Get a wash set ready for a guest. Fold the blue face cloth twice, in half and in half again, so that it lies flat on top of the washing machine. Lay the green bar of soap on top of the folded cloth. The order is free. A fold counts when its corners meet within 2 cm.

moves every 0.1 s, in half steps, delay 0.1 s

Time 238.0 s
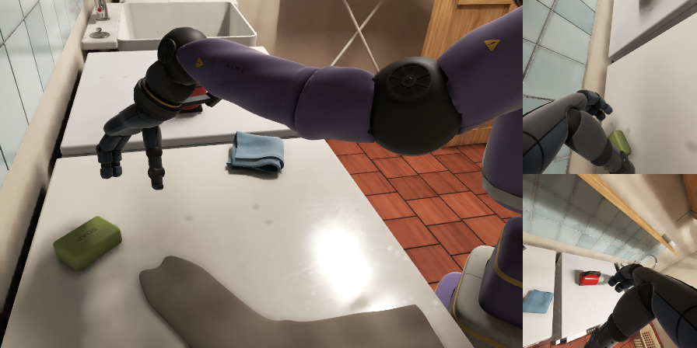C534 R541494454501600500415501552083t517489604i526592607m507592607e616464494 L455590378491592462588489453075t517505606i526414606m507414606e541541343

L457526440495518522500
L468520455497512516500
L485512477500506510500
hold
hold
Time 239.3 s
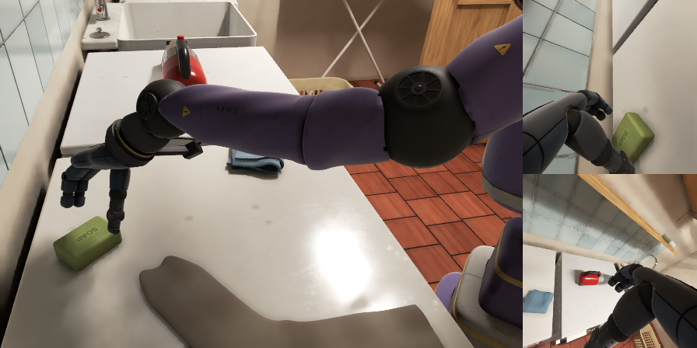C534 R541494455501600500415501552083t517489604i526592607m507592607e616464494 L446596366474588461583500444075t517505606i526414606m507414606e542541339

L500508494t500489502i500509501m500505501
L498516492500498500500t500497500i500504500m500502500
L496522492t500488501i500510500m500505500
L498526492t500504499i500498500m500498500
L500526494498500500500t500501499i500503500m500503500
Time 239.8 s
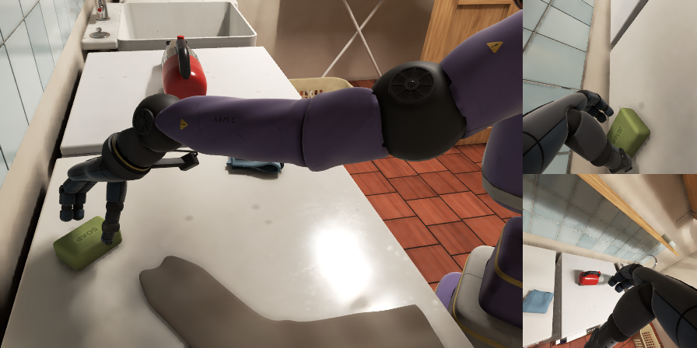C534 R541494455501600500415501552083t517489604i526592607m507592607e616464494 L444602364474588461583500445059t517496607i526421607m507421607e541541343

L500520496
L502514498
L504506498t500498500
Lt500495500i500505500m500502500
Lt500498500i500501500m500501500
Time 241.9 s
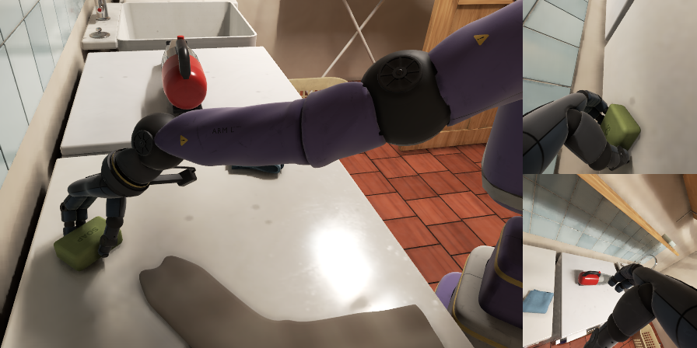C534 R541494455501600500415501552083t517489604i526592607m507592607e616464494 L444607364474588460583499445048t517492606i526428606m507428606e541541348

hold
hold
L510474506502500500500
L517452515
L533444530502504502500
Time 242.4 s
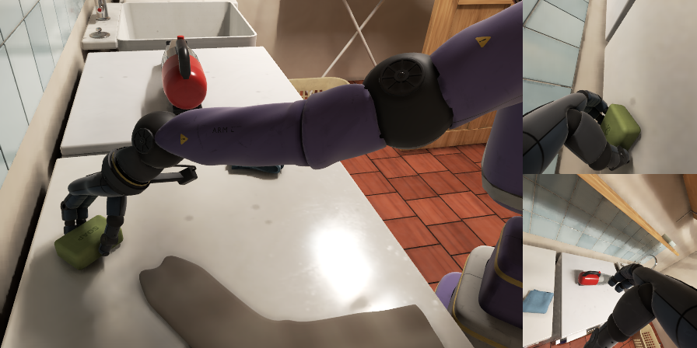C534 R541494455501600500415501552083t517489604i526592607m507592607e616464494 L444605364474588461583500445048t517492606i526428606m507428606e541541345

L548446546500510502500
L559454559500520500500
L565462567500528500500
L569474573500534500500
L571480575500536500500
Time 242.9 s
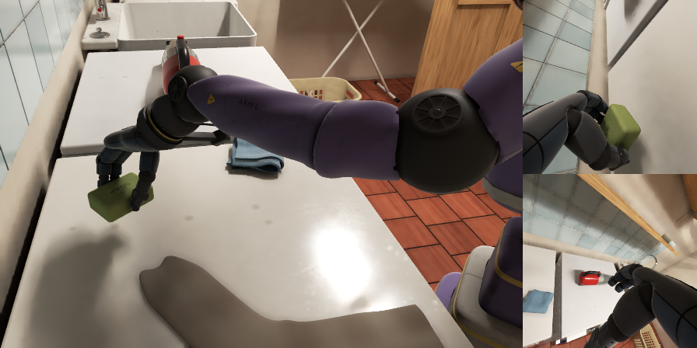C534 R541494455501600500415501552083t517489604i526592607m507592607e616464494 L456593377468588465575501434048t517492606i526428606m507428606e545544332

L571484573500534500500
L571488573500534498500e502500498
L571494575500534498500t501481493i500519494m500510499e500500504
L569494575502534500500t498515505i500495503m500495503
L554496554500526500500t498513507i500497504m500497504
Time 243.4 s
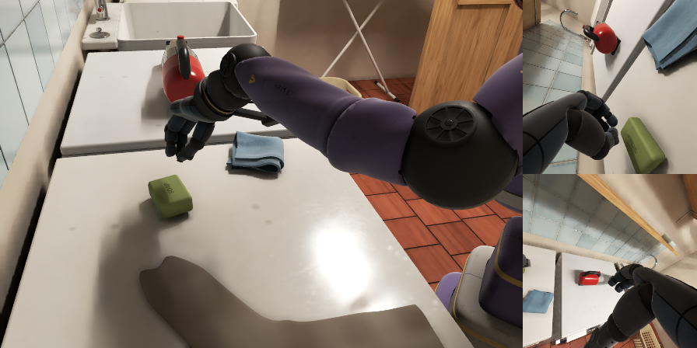C534 R541494455501600500415501552083t517489604i526592607m507592607e616464494 L475590399458588478548500412000t519459599i526450602m507450602e547546329

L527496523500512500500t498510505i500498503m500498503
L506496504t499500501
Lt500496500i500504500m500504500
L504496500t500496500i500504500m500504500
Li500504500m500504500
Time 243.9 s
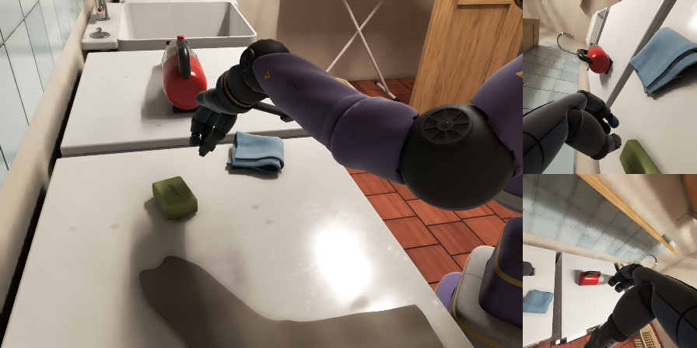C534 R541494454501600500415501552083t517489604i526592607m507592607e616464494 L480590405457588482540500408008t517471605i526447606m507447606e547546330

Lt500497500i500504500m500504500
Lt500497500i500504500m500504500
L500496500500496500500t500511500i500490500m500490500
L498492496502486496500t500524500i500479500m500480500
L494486494504472492500t500534500i500472501m500473501
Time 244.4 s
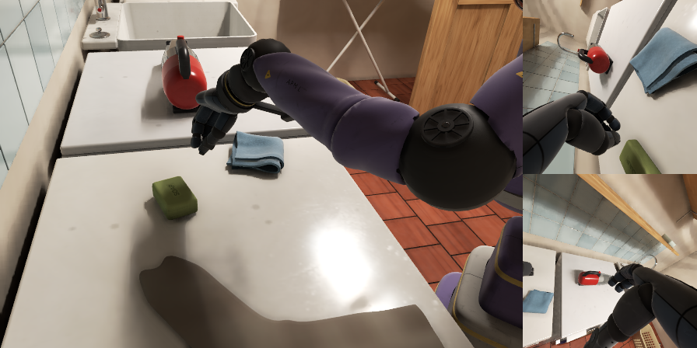C534 R541494454501600500415501552083t517489604i526592607m507592607e616464494 L480590404458589481542501409010t517472606i526447606m507447606e547546330

L490484490506458490500t500526500i500472500m500473500
L487484487507448488500t500517500m500481500
L485488483509444488500i500490499m500490499
L485490483511444488500
L485496481512444491500
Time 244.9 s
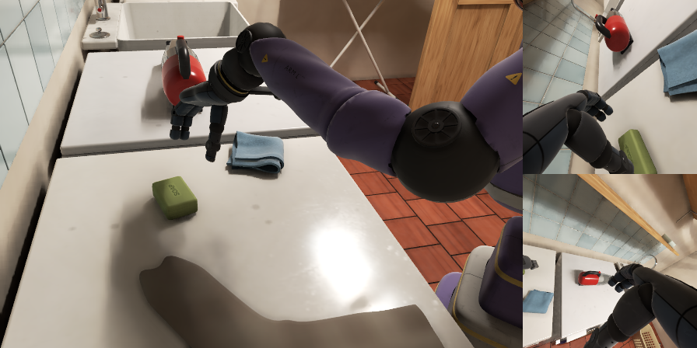C534 R541494455501600500415501552083t517489604i526592607m507592607e616464494 L476587400477594473576500435074t517505606i526415607m507415607e547549337

L485502481514444493500
L487508481514444495500
L487510483514444495500
L489512485514444497500
L491514486516446499500
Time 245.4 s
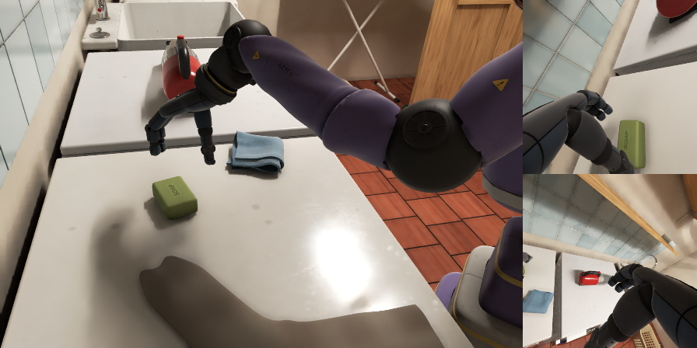C534 R541494455501600500415501552083t517489604i526592607m507592607e616464494 L473589396496598480598500483075t517505606i526414606m507414606e548551345

L493516486516444501500e501502530
L493516488516444501500
L492516490516444503500
L494516490514448505500
L496512490510458504500
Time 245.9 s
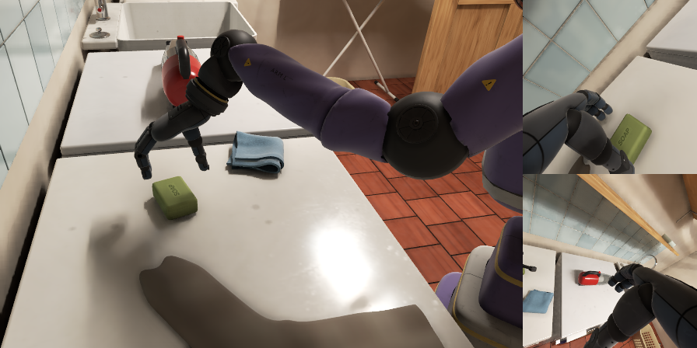C534 R541494455501600500415501552083t517489604i526592607m507592607e616464494 L470595393502600495594500534075t517505606i526414606m507414606e549552353

L500508494508470504500
L502504498504484502500
hold
hold
hold
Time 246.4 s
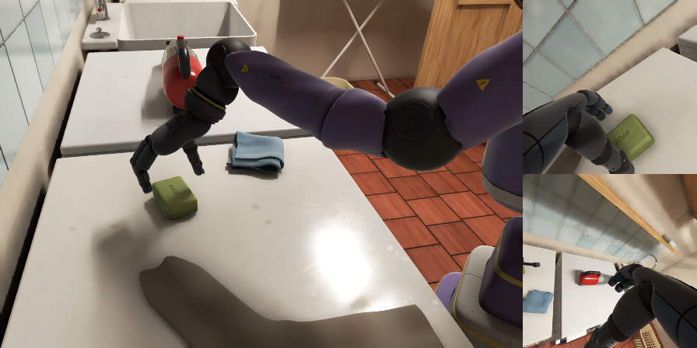C534 R541494455501600500415501552083t517489604i526592607m507592607e616464494 L469597392501600500586500551074t517505606i526414606m507414606e549553355

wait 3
L502498498
hold
hold
L502502502i500502500m500502500
L504510504t500498500i500503500
L504518506502498502500t500488502i500510501m500505501
L504524504t500498500i500503500m500502500
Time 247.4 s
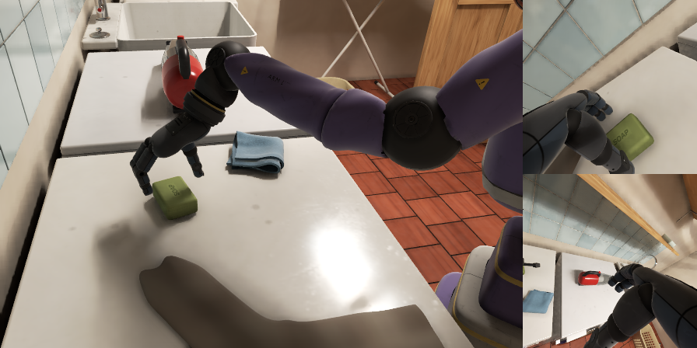C534 R541494455501600500415501552083t517489604i526592607m507592607e616464494 L469599392500600500586500551071t517503606i526416606m507416606e550553356

L504528502t500490501i500509500m500504500
L504526502t500504499i500502500m500501500
L504522500t500493500i500509500m500505500
L504516500t500503499i500501500m500501500
Lt500502499
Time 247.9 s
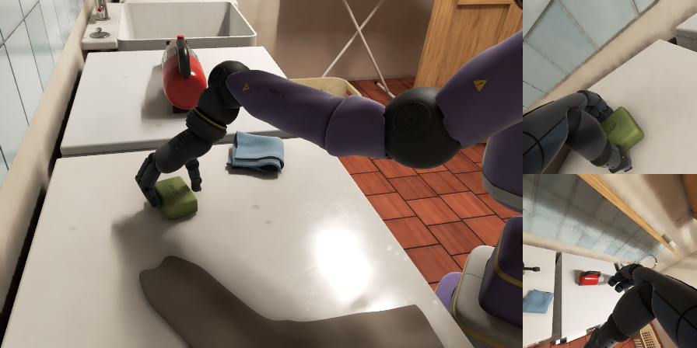C534 R541494455501600500415501552083t517489604i526592607m507592607e616464494 L469607392500600500586500551056t517495607i526424607m507424607e551554358

Lt500503499
Lt500500499
Lt500498500i500505500m500505500
Lt500497500
Lt500496500i500505500m500505500
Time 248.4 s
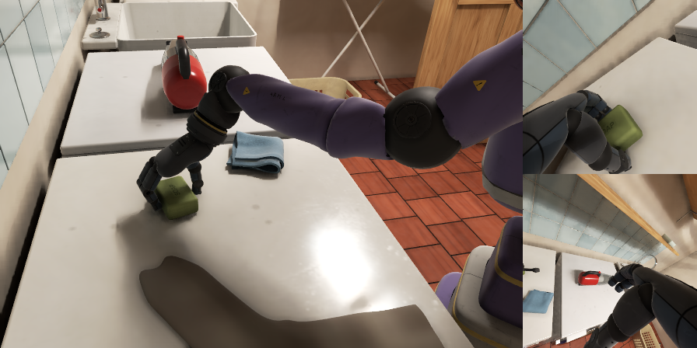C534 R541494455501600500415501552083t517489604i526592607m507592607e616464494 L469607393500600500586500551054t517496606i526427607m507427607e551554358

Li500505500m500505500
Lt500501500i500501500m500501500
Lt500488499i500509498m500504499
Lt501475497i500516496m500508498
Lt502468495i500521494m500511498
L502496500
Lt502467494i500523494m500513498
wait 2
L506476502
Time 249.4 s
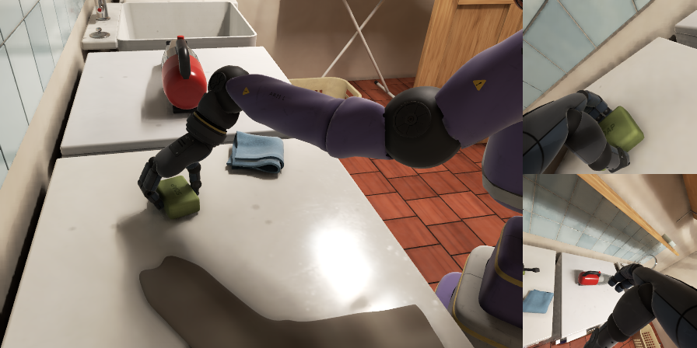C534 R541494455501600500415501552083t517489604i526592607m507592607e616464494 L469607392500600500586500551048t517494606i526430607m507430607e551554358

L512454509498502500500
L525438525498512500500
L540434542500520500500
L551444556500524500500e504506492
L557460563500528500500
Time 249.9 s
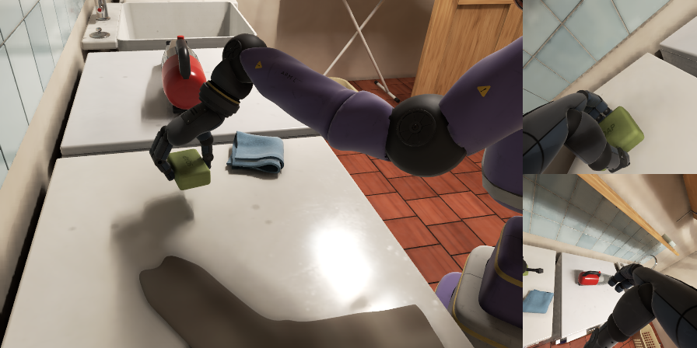C534 R541494455501600500415501552083t517489604i526592607m507592607e616464494 L476594401500600500592500540048t517494606i526430607m507430607e552555355

L563476569500530500500
L563484571500528500500
L563492571500528500500
L563496571500528500500
L563502571500528500500
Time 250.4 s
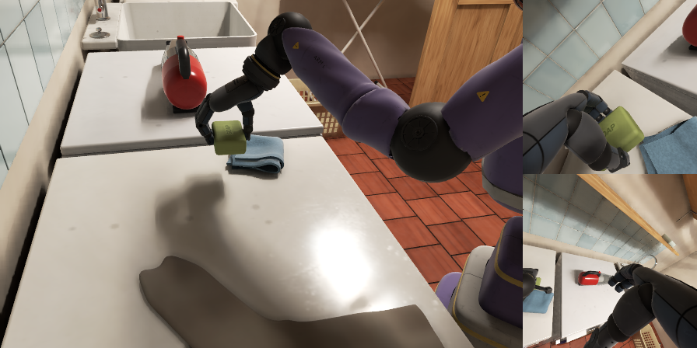C534 R541494455501600500415501552083t517489604i526592607m507592607e616464494 L492591420500600499599500514048t517494606i526430607m507430607e556559359

L561506569502528500500e511506523
L551508556502524500500
L538508542500518500500
L523504523
hold
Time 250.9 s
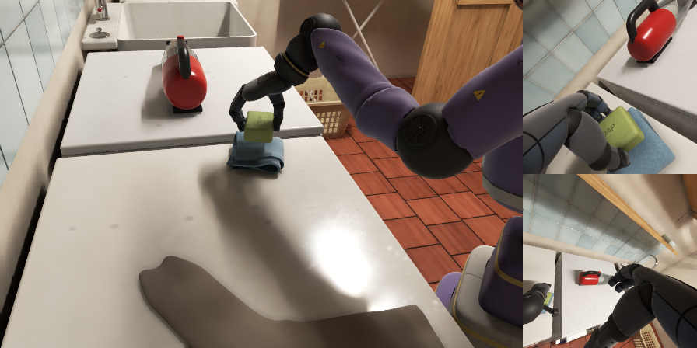C534 R541494455501600500415501552083t517489604i526592607m507592607e616464494 L503594433500600500600500496048t517494606i526430607m507430607e558560363

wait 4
L500496498
hold
hold
hold
L502506498500502500500
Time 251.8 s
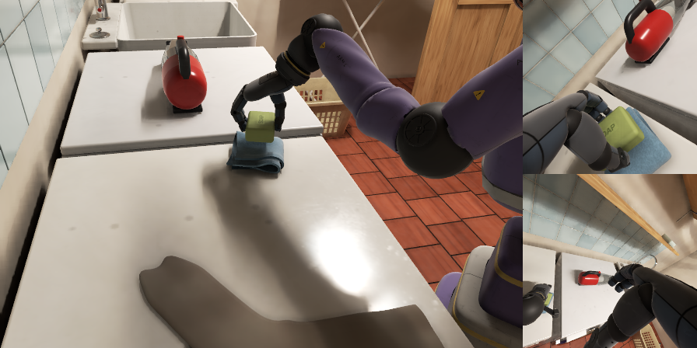C534 R541494455501600500415501552083t517489604i526592607m507592607e616464494 L504594433500600500600500496048t517494606i526430607m507430607e559561363

L502516498
L504522500
L504520502
L502520500
L502518498
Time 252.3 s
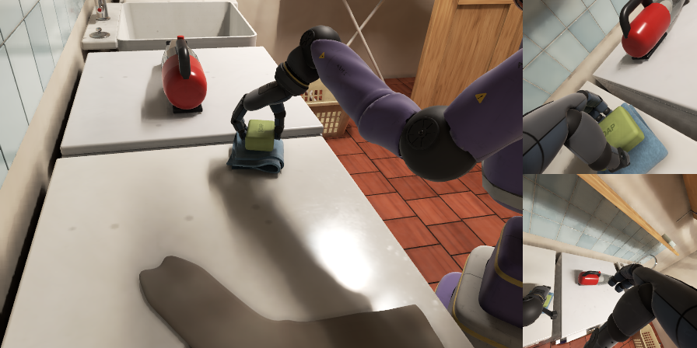C534 R541494455501600500415501552083t517489604i526592607m507592607e616464494 L504600433500600500600500495048t517494606i526430607m507430607e560562363

L502514498
L502510500
hold
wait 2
L504498500t501483499i500511498m500506499
L504498500502498500500t501500500i500501500m500501500
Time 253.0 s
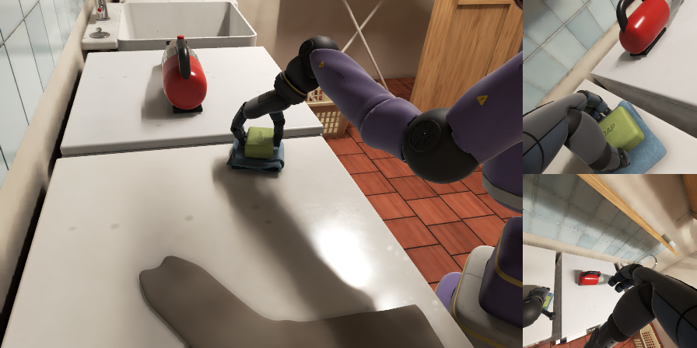C534 R541494455501600500415501552083t517489604i526592607m507592607e616464494 L504603433500600500600500495048t517494606i526430607m507430607e561562363

Lt500502500i500498500m500498500
L502496500t500504500i500496500m500496500
Lt500509500i500488500m500488500
L502496500t500509500i500488500m500487500
L502496500t500504500i500492500m500492500
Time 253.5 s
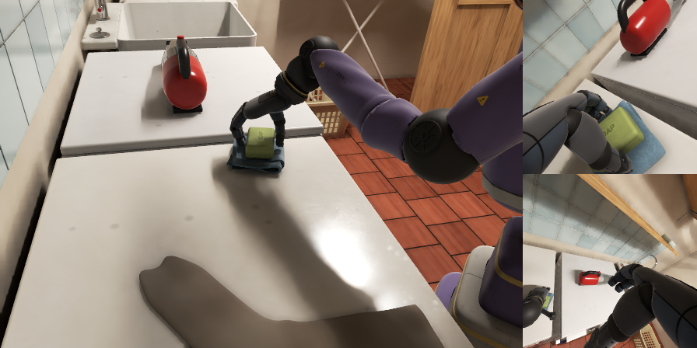C534 R541494455501600500415501552083t517489604i526592607m507592607e616464494 L504603433500600501600500496065t517502606i526422607m507422607e561562363

L502490500t500499500
L504470498
L506446494
L515420489
L525404479e481486485
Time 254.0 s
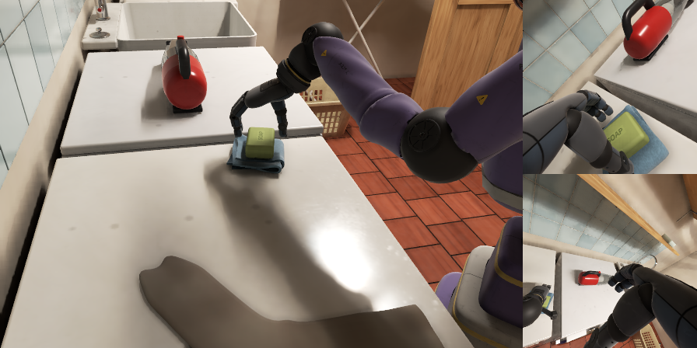C534 R541494455501600500415501552083t517489604i526592607m507592607e616464494 L504595433500600501600500496070t517503606i526417607m507417607e560562363

L540404468
L550414458
L552440458
L544460464
L527482479
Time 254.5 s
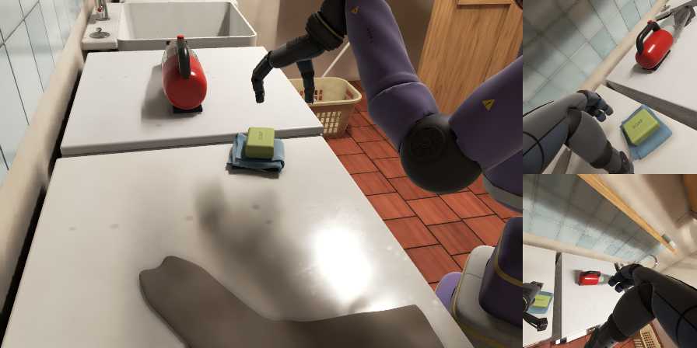C534 R542494455501600500415501552083t517489604i526592607m507592607e616464494 L515574424500600501600501496070t517503606i526417607m507417607e558561356

L510492492
hold
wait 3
L504498500
L504498502
hold
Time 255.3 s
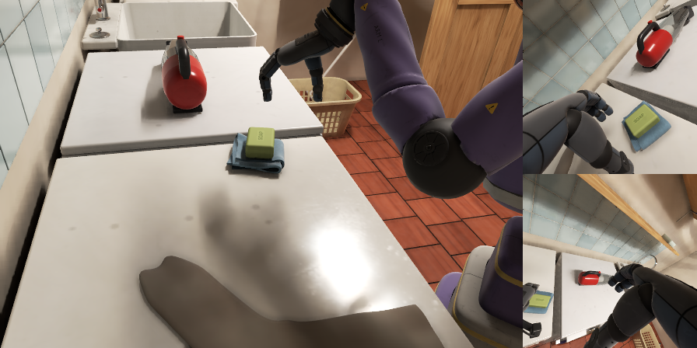C534 R541494455501600500415501552083t517489604i526592607m507592607e616464494 L517573422500600501600500496070t517503606i526417607m507417607e558562355

hold
hold
hold
hold
hold
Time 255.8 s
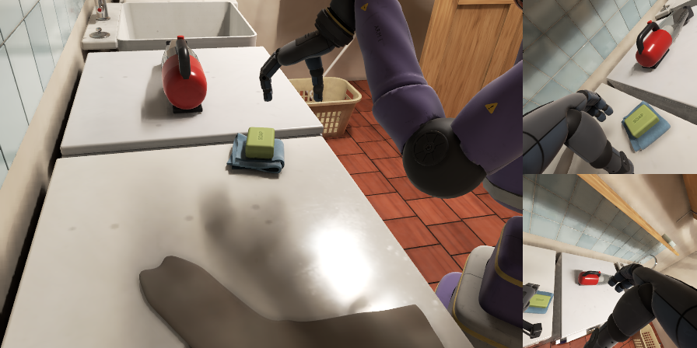C534 R541494455501600500415501552083t517489604i526592607m507592607e616464494 L517573423500600501600500496070t517503606i526417607m507417607e558562355

hold
hold
hold
hold
hold
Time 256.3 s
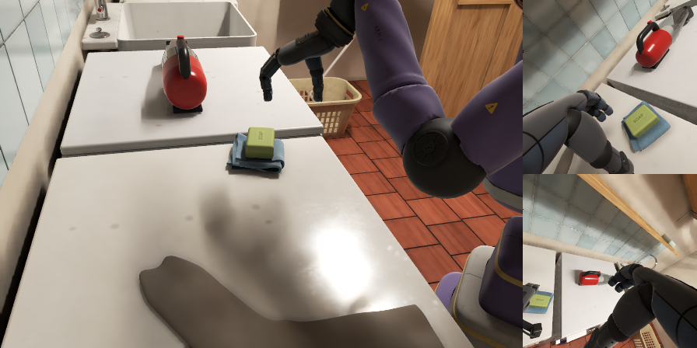C534 R541494455501600500415501552083t517489604i526592607m507592607e616464494 L517573423500600501600500496070t517503606i526417607m507417607e558562355

done
